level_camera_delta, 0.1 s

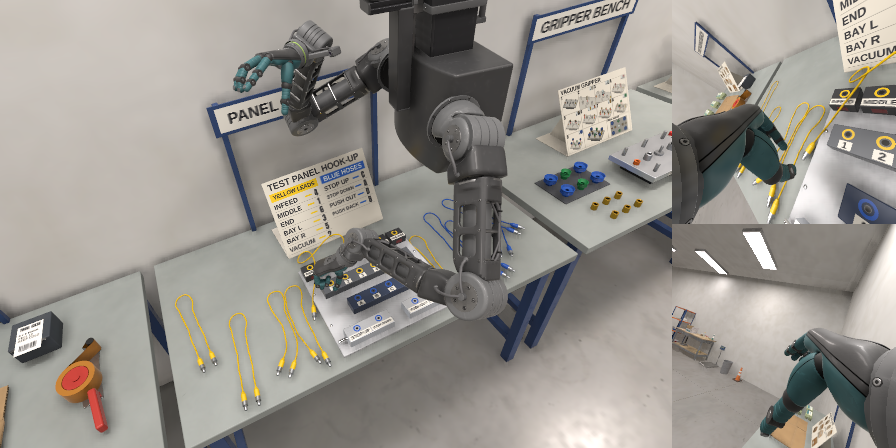R -184 373 818, -30 65 -70, -53 -72 -44, 96, tips 15 -12 123, 21 106 124, 4 106 125, -13 107 122. L -107 966 765, -5 99 -15, 99 3 -17, 14, tips 15 -26 124, 15 -67 125, 7 -43 74, -10 -40 66. Base. Camera 1109, -6 68 73, 100 9 0

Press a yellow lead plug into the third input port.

R500500500 L497507476485489501500t500500501i500500500m500500500r500500500 B500500500
